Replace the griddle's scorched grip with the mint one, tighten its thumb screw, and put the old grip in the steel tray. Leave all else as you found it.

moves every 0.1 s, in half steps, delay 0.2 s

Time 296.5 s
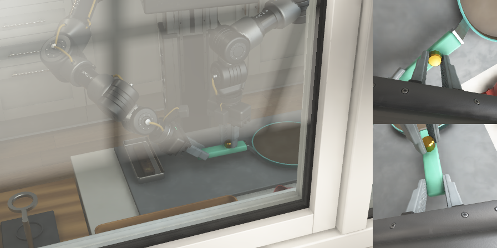C532 R505737596574564521527500404029e415677627 L522734601500600501577500436022e570644630

L500498502500510500500
L500498500500510500500
L500500500500510500500
L500500500500510500500
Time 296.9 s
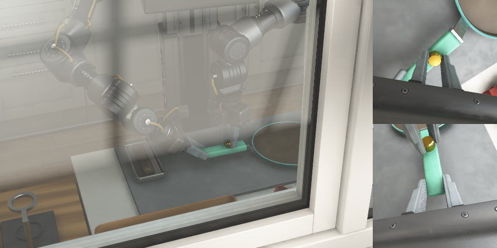C532 R505737596574564521527500404029e415677627 L522734601500600501573500432022e570643630

L500500502500510500500
L500498502500510500500
L500498500500510502500
L500498500500510502500
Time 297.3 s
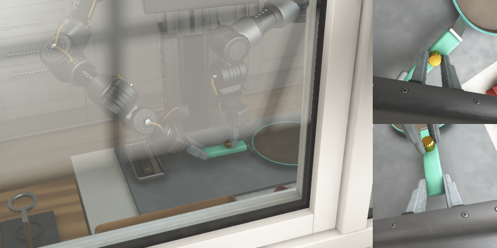C532 R505737596574564521527500404029e415677627 L522734601500600501569500428022e569643630

L500500500500510500500
L500500502500510500500
L500500500500510500500
L500500502500510500500
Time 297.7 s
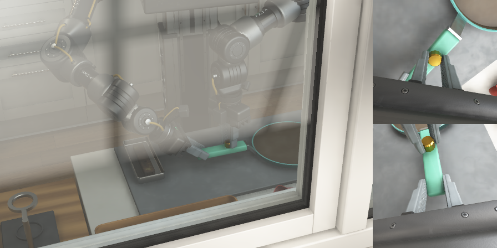C532 R505737596574564521527500404029e415677627 L522734601500600501565500424022e569643630

L500498502500510502500
L500498502500510502500
L500500500500510500500
L500500500500510500500
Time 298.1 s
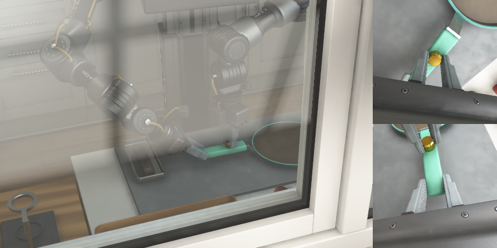C532 R505737596574564521527500404029e415677627 L522734601500600501561500421022e569642630

L500500500500510500500
L500498502500510500500
L500498502500510500500
L500498500500510500500
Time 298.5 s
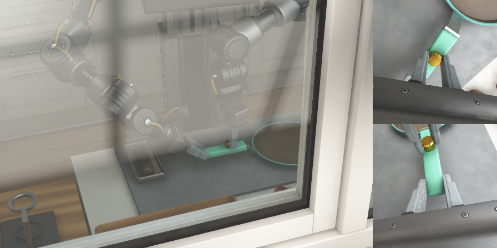C532 R505737596574564521527500404029e415677627 L522734601500600501557500418022e569642630

L500500500500514500500
L500500500500518500500
L500498500500524502500
L500498500500526502500
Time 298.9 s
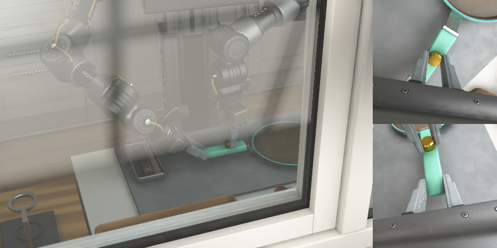C532 R505737596574564521527500404029e415677627 L522734601500600501552500415022e569642630

L500500500500526500500
L500500502500524500500
L500500502500526500500
L500500502500526502500
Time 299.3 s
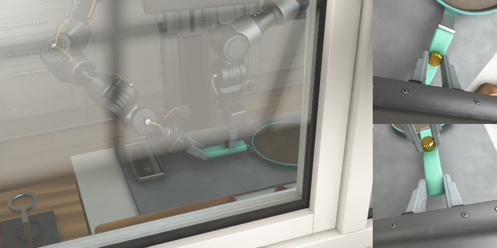C532 R505737596574564521527500404029e415677627 L522734601500600501538500408022e569640630

L500500500500526502500
L500498500500524500500
L500498500500518500500
L500500500500512500500
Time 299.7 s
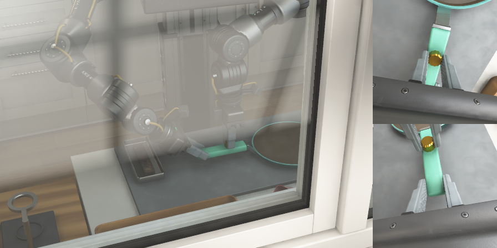C532 R505737596574564521527500404029e415677627 L522734601500600500523501403022e569639630

L500500500500510500500
L500500502500510500500
L500498502500512500500
L500498502500512500500
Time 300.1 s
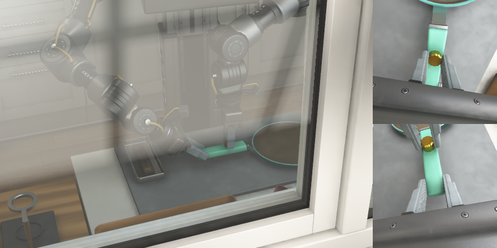C532 R505737596574564521527500404029e415677627 L522734601500600500515500401022e569639630

L500500500500512500500
L500500500500510500500
L500498500500510500500
hold
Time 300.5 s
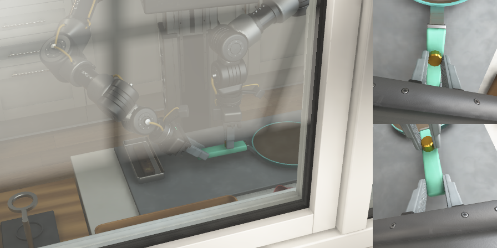C532 R505737596574564521527500404029e415677627 L522734601500600500508500400022e568638630

hold
L500500502500502502515e504508499
L500500502500502502514
hold
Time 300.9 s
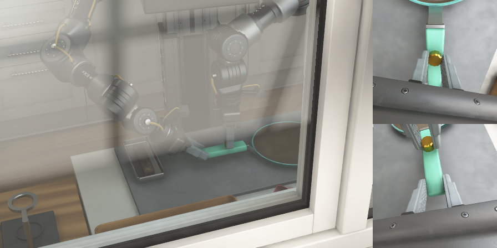C532 R505737596574564521527500404029e415677627 L522734601500600500506500400022e568638630

hold
hold
hold
hold
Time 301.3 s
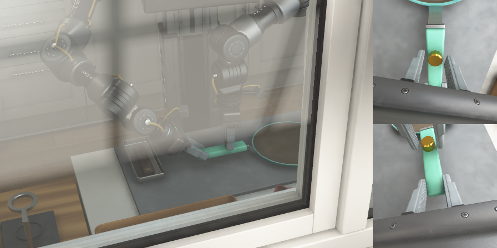C532 R505737596574564521527500404029e415677627 L522734601499600501505501400036e569639630

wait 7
Re496510499 L500494500500500500540
L500486500500500500540
L498474500500500500540
L498464500500500500540e499466496
L500458502500500500540
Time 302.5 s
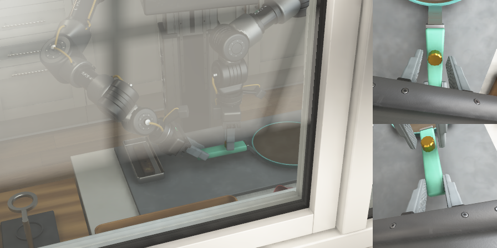C532 R505737596574564521527500404029e414678627 L522733601499600501505501400049e570639630

L505450503500500500532e508452498
Re502494500 L509442504
L513440505e515444503
Re496506499 L518442510e519440504
